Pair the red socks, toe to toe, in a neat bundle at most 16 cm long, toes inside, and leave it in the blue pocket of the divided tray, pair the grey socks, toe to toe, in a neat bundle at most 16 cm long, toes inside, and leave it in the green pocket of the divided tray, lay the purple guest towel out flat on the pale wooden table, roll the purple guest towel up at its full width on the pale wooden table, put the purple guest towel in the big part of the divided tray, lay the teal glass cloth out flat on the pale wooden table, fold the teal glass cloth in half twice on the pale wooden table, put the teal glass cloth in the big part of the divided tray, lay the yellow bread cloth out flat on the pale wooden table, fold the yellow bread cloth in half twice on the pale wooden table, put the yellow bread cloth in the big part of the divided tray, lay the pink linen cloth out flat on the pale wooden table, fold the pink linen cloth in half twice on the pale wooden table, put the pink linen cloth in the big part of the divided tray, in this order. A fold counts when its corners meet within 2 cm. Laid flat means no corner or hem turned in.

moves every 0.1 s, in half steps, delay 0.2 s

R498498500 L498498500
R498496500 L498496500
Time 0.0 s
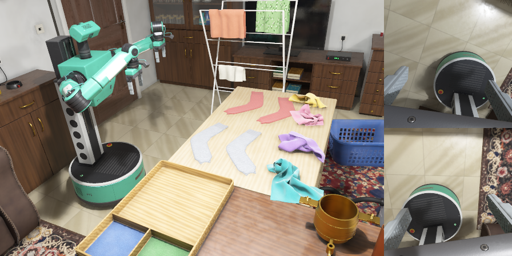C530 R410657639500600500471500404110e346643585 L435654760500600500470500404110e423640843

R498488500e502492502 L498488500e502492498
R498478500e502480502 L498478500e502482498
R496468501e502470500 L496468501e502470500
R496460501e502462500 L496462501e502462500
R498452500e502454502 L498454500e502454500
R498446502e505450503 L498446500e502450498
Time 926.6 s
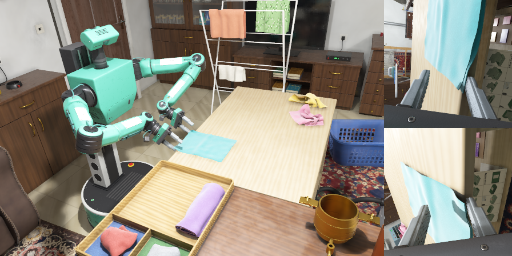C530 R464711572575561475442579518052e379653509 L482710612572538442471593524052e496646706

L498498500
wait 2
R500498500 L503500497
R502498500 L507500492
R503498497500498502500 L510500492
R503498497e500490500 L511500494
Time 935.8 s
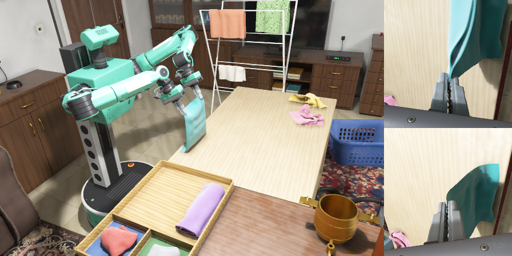C530 R478664564546587485417549527003e380620515 L499663602538587469432548555003e486606711

R541550479499500494500 L544552478497500495500
R544548476 L542548477495500495500e511530475
R544550476499500494500 L544548476e511528473
R542550477499500494500 L542546479497500497500
R533546481497500495500 L535544482497500495500
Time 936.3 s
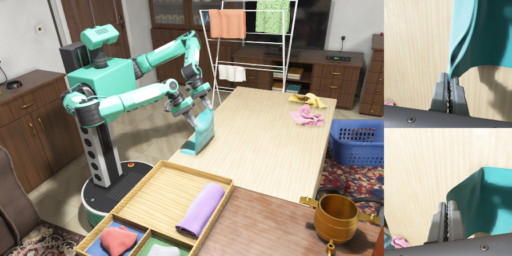C530 R489677558550585484419552526003e385628515 L511677596540585467433552553003e489613705

R521540485497500495500 L526540486497500495500
R510524492 L515526493497500497500
R503516497 L505514497497500497500
R502504502500500498500 L500506500
R500500502
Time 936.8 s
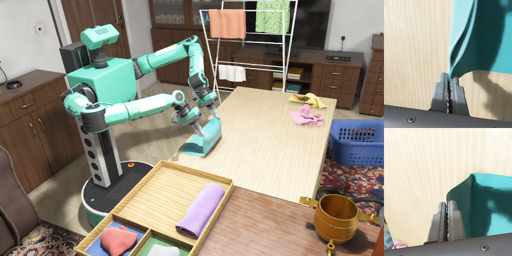C530 R495686554553583483421555525003e388633515 L517686592543583465435555552003e491618702

hold
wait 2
R491498504500500498500 L493498506498500498500
R483500506499500496500 L486502511497500497500
R474502512499500494500 L475506518497500495500
R466506515497500495500 L468508521495502495500
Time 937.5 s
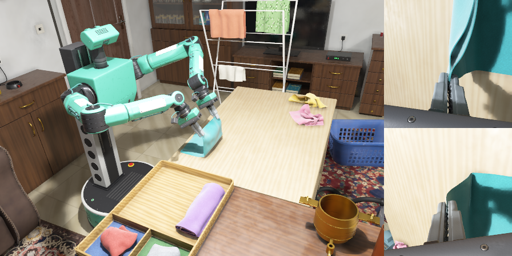C530 R494687555554582482422557525003e387634514 L516687593544582464436557551003e491619703

R459512519496500493500e481502490 L464514522494502493500e500502518
R458516521496500493500 L460520523494500493500e501502514
R459520519498500492500 L461522521494500493500
R461524517498500492500 L465524520495500495500
R466528515498500492500 L469528519497500495500
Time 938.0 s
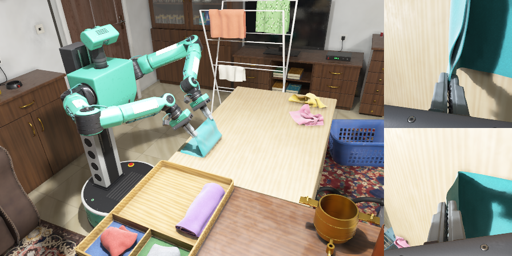C530 R485691559559578481426562524003e381635511 L507691599549578460440563549003e491619708

R470528515497500495500 L469528519497500495500
R478524511497500495500 L475524516497500495500
R486518509 L482520512
R493510506 L491510506498498498500
hold
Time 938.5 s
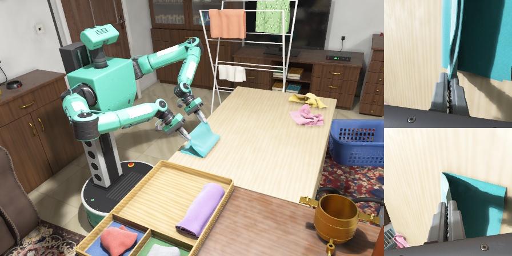C530 R478697563563575479429567522003e379639509 L501698602552574458442567547003e493624710

R498498500 L498498502500500500500
hold
R498498500500500498500
hold
hold
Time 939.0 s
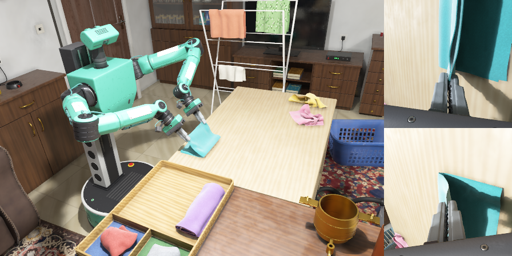C530 R478698563564574479429567522003e379640509 L501698603552574457442567547003e493624710

R495506505 L492506502
R492518510500502498500 L485516505500500498500
R487530515499502496500 L479526507497500497500e504514491
R483538518499500494500 L477532509497500497500
R481536514497500495500 L479532509497500497500
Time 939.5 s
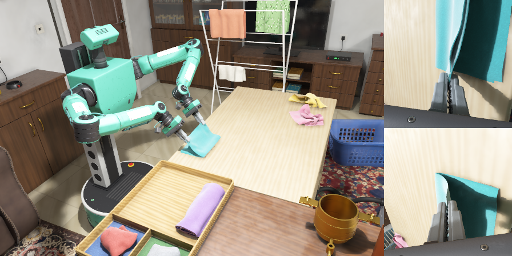C530 R477702564564573479430568523003e380642509 L498701603553573457443568546003e493626709

R482532510497500497500 L481530508
R485526507499500496500 L483528508499500496500
R487524507 L483526508
R489518504 L485524507498500498500
R493516504500500498500e502508502 L489518506
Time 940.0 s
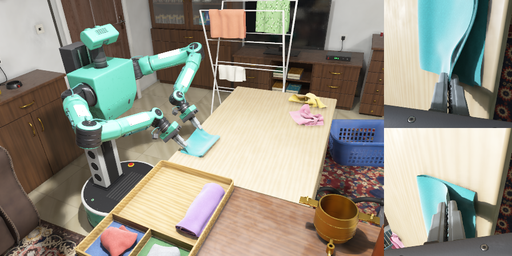C530 R473710567567571478433571522003e380648509 L494709605555571456445570545003e495631708

R495512503 L493512506
R497508503 L497506503e501502494
L498500500
hold
hold
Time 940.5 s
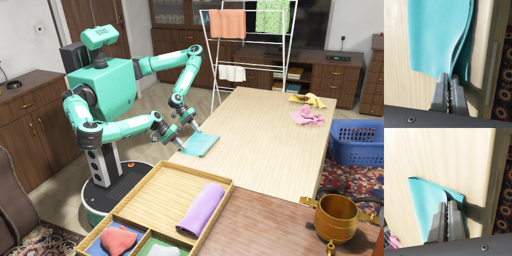C530 R472713567567570478433571522003e380649509 L493712606555571455445571544003e495633707

hold
hold
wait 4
R498494502500498500515 L498494500500500500507
R497492503500498500516 L497492503500500500516
R489490506501500504500 L488492509502500502500
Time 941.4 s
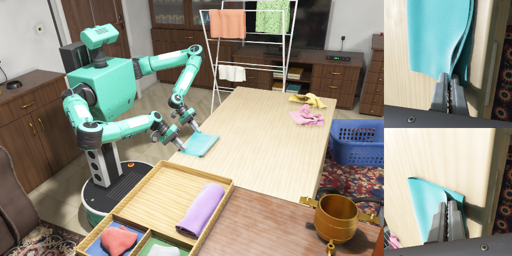C530 R472713567567571478433571522007e380649509 L492712606555571455445571544010e495633707

R481492508502500508504 L481492514505500505504
R476490511503500512500 L477490517508498509500
R474488512503500514505 L479488517511498512505
R481474508507500521500 L484476512514500517500
R487462505510500527500 L491462508517500521500
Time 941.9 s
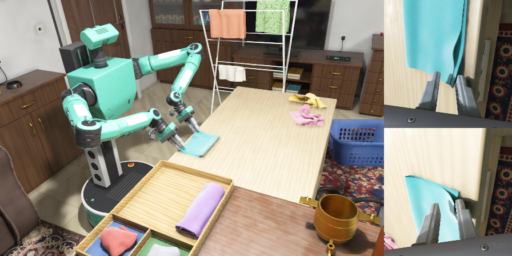C530 R467711569562576480428565523028e379646509 L488710609551576460441565548028e494630708

R493454504509500523500 L493454504514500519500
R493460504506500517500 L495460503512500516500e488462503
R496474501502500510500 L496476501
R498488500501500504505 L498490500503500503505
hold
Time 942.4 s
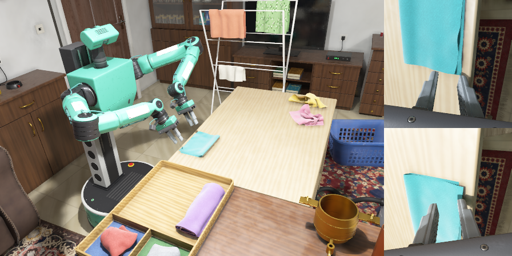C530 R465702570548586485418551526028e379638510 L487702610539586468433550554028e492621710

L498498500500500500497
R498500500
hold
hold
R498498500500500500503
hold
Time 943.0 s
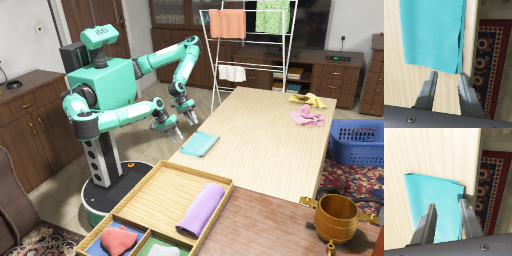C530 R465702570548586485418550526033e379638510 L487702610539587469432550554030e492620709

R498498502500500500494
hold
L500498502
L500500502
hold
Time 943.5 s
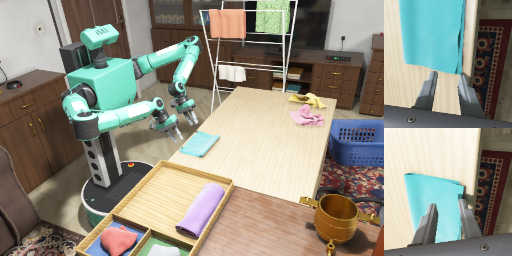C530 R465702570548587485418550526030e379638510 L487702610539587469432550554030e492620710

hold
hold
R505500497501500506503 L504498499503500503503
R513504495503502514494 L511500496508498510494
R519506494507504521500 L518504488514496517500
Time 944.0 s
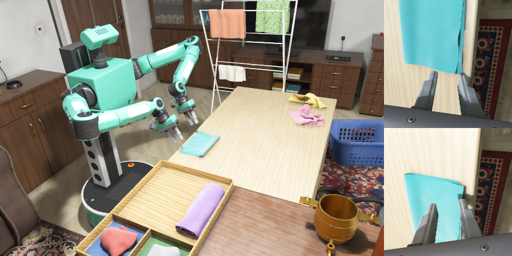C530 R466702570546587485417549526031e380638510 L487702610538587469432549555033e492621710

R521510491510504527495 L521510485517496523495
R520512490511504530500e535498521 L521512485520496526500
R520516490511506530500e538502523 L519514486520496526500
R518518490511506530500e538508523 L516518486518496525500
R516522490510506529497 L516522486518494525497
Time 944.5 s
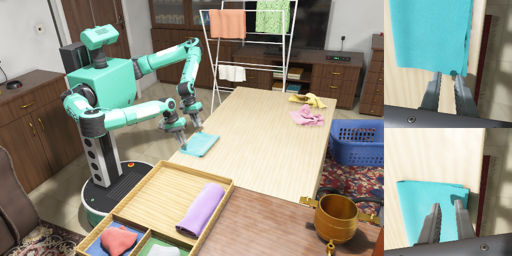C530 R471705567524597491409526533020e387637514 L493705606520597485422525558020e492623702

R512526491510504529507 L516528488518494525500e505530456
R510530492509504525500 L514530491515494521500e503530458
R505528495508504517500 L507528496509496514500
R500524500 L500524500
R498512502 L498512500500500502500
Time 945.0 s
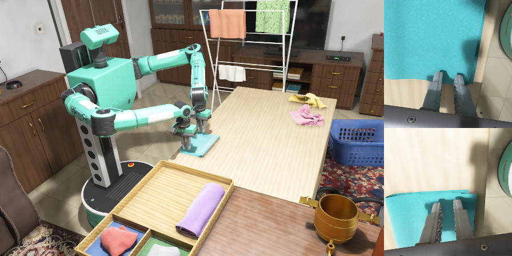C530 R475713565501600499408501538017e395642519 L497712603501600499417501556017e493630693

R498508502 L497508503
R498504500 L498504502
hold
hold
hold
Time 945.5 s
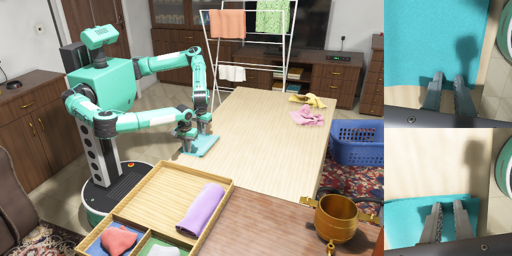C530 R475715565501600500408501538017e395643519 L496715604500600499417500556017e493632693

L498498500
R500502500 L498500500
L498502500
R498504500 L498504500
R498502502 L498504502
R498504500 L498504502
R495504503 L497504503
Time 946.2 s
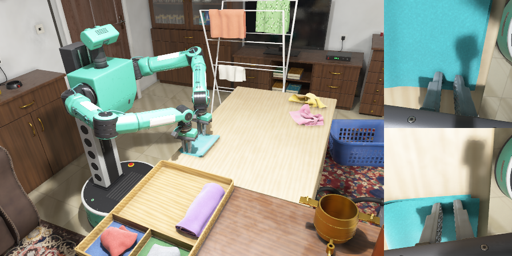C530 R475716565501600500408501538017e396644519 L496716604500600499417500556017e494632693

R489504506 L491504506
R486502509 L486502509
R483502508 L482502510
R483504508 L482502510
R482502510 L484502510
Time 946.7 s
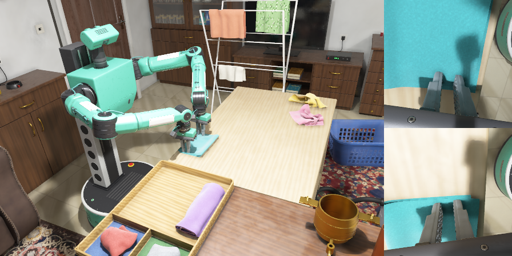C530 R473716566501600500408501538016e395644518 L494716605500600499417501556017e494632694

R482502510 L484504510
R481504508 L482502510
R483502508 L482502510
R483502508 L482504510
R483504508 L484502510
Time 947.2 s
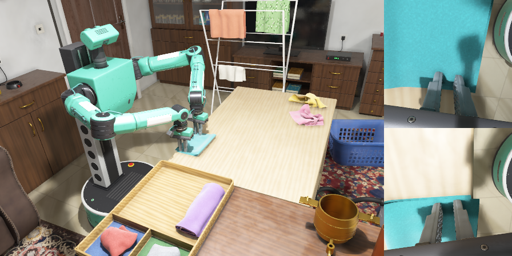C530 R469716568501600500408501538016e393643517 L491716607500600499417501556017e494632695

R483502508 L482502512
R485502507 L486504509
L491502506
hold
hold
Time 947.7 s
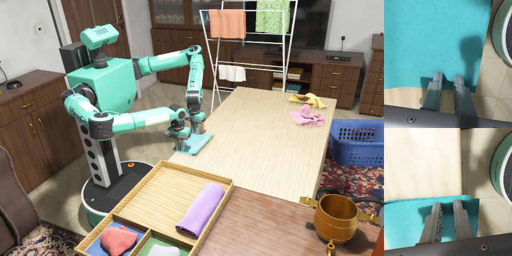C530 R466716570501600500408501538016e392643516 L488716608500600499417501556017e494631697

hold
R496494501498500498505 L496494501499500496505
R496486501496498493508 L494486501496502491508
R495480503493498485500 L492482502490502484500
R491478504491498479505 L491480504485502479505
R485482507491496475500 L484482510480504474500
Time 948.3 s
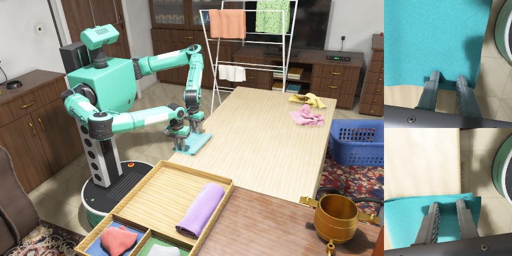C530 R466714570506600497407506537025e390642516 L487714608506600496418507557025e494629698

R478486511490496473505 L479488515480504472505e495476526
R472488514490496471500 L475490518479504470500e494478522
R469488517490498471505 L471490518479504470505e496484519
R471488516489498470500 L471490518477504470500
R475490516490496471504 L475490516478502472504
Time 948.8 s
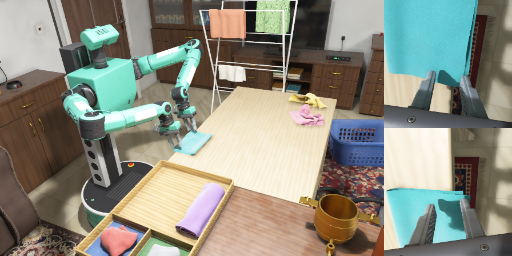C530 R460710572529595489411531533040e383639511 L482711612530593478426538555040e492623705

R481494514490496471500 L480492510478502472500
R486498511490498473500 L487494507479502470500
R491502508490498473500e497512497 L491500506479502470500
R495506505490498473505e500516498 L491504504477502470505
R495512505491498475500 L491508504477502470500
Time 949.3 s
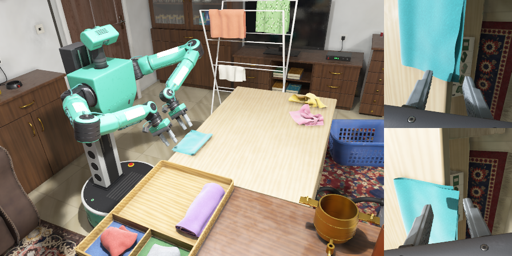C530 R456709575552583482421556527044e379641509 L477709614552575460440566546044e493626706

R497516503493500475500 L493512504478502472500
R500518502492500473500 L494516501478502472500
R500522502491498475503 L496520499478502472503e504558472
R501520504491498479500 L496518499480500476500e503556475
R501514504495500485500 L498514500486500481500e504552491
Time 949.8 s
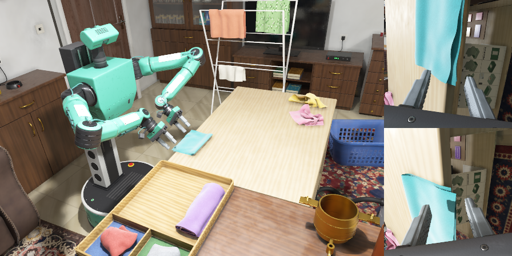C530 R456714576570568477436574521052e379650509 L476713615567551446460586531052e496639701

R501506504498500490500
L500500502497500497500
L498498502
hold
hold
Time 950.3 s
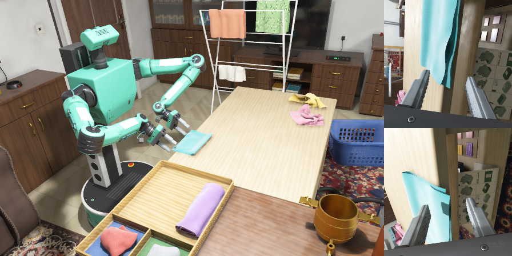C530 R456716577575561475442579519052e380654509 L476715615571541443468591525052e496646700

R503500497 L503500497e502508508
R509504494 L509502496e501518514
R516506490 L517504492500502498500e503524524
R522504489500498500500 L522504489e500516520
R528504486 L528502486
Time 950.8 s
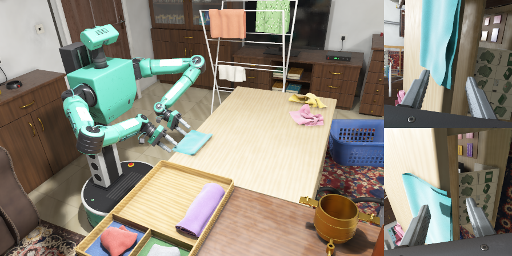C530 R458717575575561475442579519052e380654509 L478716614571541443468591526052e496649702

R529500484e502492502 L529498484
R522494487 L522492489
R511488494 L511490496
R502482498 L504484499
R500474498 L500478500
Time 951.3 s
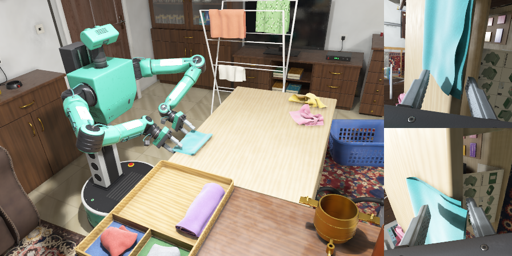C530 R464717572575562476441579519052e380652509 L484715611571540442469591526052e496648705

R500474500 L500478500
R502478500 L500482498
R504484499 L502486500
R504488499 L502490502
R502492500 L502494502
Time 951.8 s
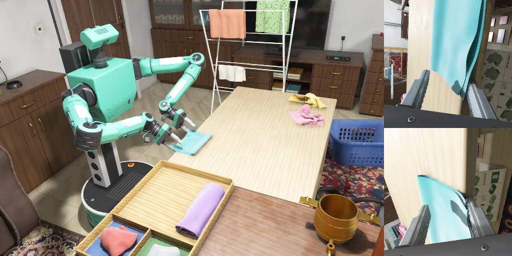C530 R465712571575562476441579519052e379649509 L485711610571540442469591526052e496646706

L500496500
hold
hold
R496502501500500500490 L498502502500500500490
R495504503500500500480 L498506502500500500480
R493504504 L497506505
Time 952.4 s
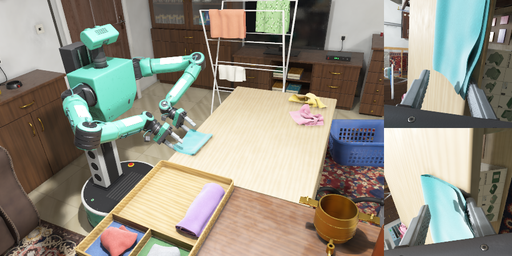C530 R465711571575562476441579519052e379649509 L485710610571540442469591526051e496645706

R493504504500500500489 L497504505500500500489
R493506504 L495506505
R493508504500500500490 L493508506500500500490
R493508504 L493510504
R492508502500500500495 L493510504500500500495
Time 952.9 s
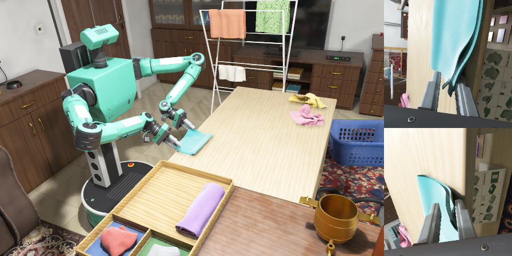C530 R464713572575562476441579519012e379650509 L485712611571541442469591526012e496647706

R492506502500500500495 L495508503500500500495
R492506502 L497506503
R494504501
hold
L498500502500500500490
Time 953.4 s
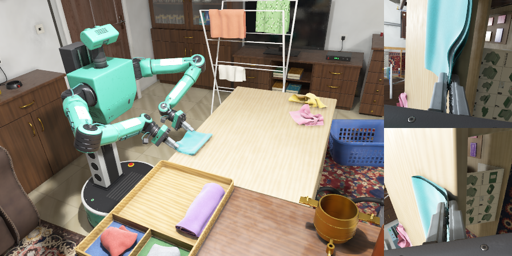C530 R462715572575562476441579519005e378652508 L484715612571541442469591526005e496649706

hold
hold
hold
R500494500 L500496500505500503500
R502488500499500504500e505482503 L500490500505500505500e500478502
R503476497499500506500e505472503 L502480498508500509500e499466504
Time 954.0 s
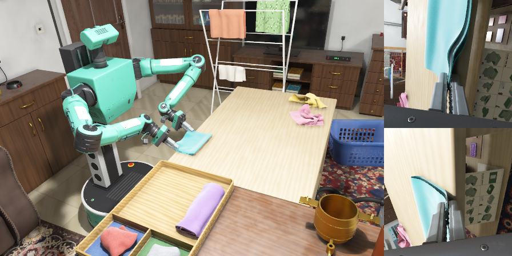C530 R462715572575561476441579519005e378652508 L484715612571540442469592525004e496649706

R507466496501500506500e502466502 L505468497508500510500e496458509
R511454496504500507500 L511456494511500514500e495446513
R515446493502500510500 L512448491514500517500
R518438490503502512500 L518442488516500519500
R522432489505500513500 L524434487517500521500
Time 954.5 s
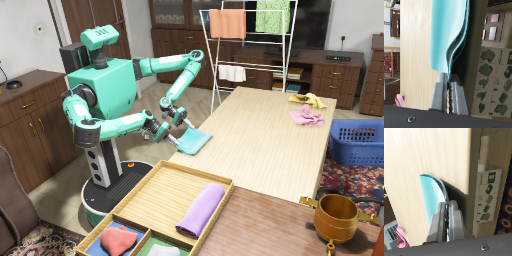C530 R464707571572566477437575520004e378642509 L485707610567551446461586532004e495637709

R528432488505500513500 L530428487517500521500
R530436485503500512500 L532430489517500521500e481430516
R531440483503500512500 L535436484514500519500e481438506
R532442479505500513500 L537442480514500517500
R540444475505500513500 L540444475514500516500
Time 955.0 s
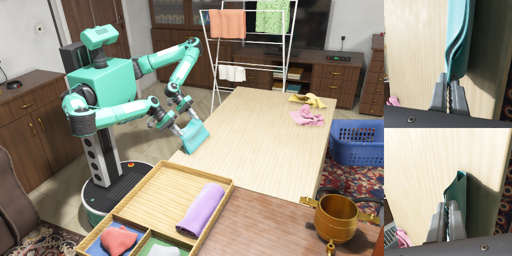C530 R471691567564574479429567522004e377630510 L493691607556569455446572544004e491619713

R547444472505500513500 L547442472514500516500
R553446470503500514500 L554444468512500516500
R553448470503500512500 L555450470511500514500
R544456476502500510500e525480519 L546458474509500512500
R533466481504500507500 L535468480508500509500
